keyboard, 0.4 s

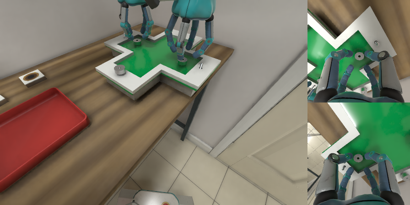R 79 159 309, -1 100 0, 49 0 87, 42, tips 0 -27 123, 27 0 123, 0 28 123, -27 0 123. L -51 160 419, 0 100 0, -84 0 55, 41, tips 0 27 123, 27 0 123, 0 -27 123, -27 0 123. Base. Head 5 49. Camera 242, 0 76 65, 100 0 0

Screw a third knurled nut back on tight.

R> f7 L> f6
